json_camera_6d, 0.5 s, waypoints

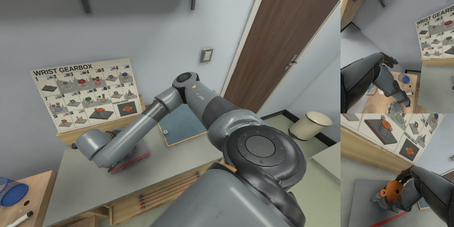R -230 143 571, 3 68 74, 12 -73 67, 64, tips 16 6 124, 27 87 125, 6 87 124, -14 43 56. L -438 35 205, 0 71 71, 88 33 -34, 96, tips 17 13 122, 29 -106 123, 6 -107 125, -18 -107 121. Base. Head -38 45. Camera 602, 0 -71 -71
{"right": {"position": [-0.230, 0.143, 0.571], "rotation": [-0.992, -0.065, 0.104, 0.118, -0.733, 0.670], "gripper": 0.064, "thumb": [0.016, 0.006, 0.124], "index": [0.027, 0.087, 0.125], "middle": [0.006, 0.087, 0.124], "ring": [-0.014, 0.043, 0.056]}, "left": {"position": [-0.438, 0.035, 0.205], "rotation": [0.474, -0.623, 0.623, 0.881, 0.333, -0.337], "gripper": 0.096, "thumb": [0.017, 0.013, 0.122], "index": [0.029, -0.106, 0.123], "middle": [0.006, -0.107, 0.125], "ring": [-0.018, -0.107, 0.121]}, "base": [0.000, 0.000, 0.000], "head": [-0.671, 0.786]}

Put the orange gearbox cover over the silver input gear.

{"right": {"position": [-0.231, 0.148, 0.578], "rotation": [-0.993, -0.064, 0.103, 0.117, -0.733, 0.670], "gripper": 0.049, "thumb": [0.018, 0.029, 0.122], "index": [0.026, 0.075, 0.125], "middle": [0.006, 0.076, 0.123], "ring": [-0.013, 0.043, 0.056]}, "left": {"position": [-0.437, 0.035, 0.205], "rotation": [0.475, -0.622, 0.623, 0.880, 0.334, -0.338], "gripper": 0.096, "thumb": [0.017, 0.013, 0.122], "index": [0.029, -0.106, 0.123], "middle": [0.006, -0.107, 0.125], "ring": [-0.018, -0.107, 0.121]}, "base": [0.000, 0.000, 0.000], "head": [-0.670, 0.786]}
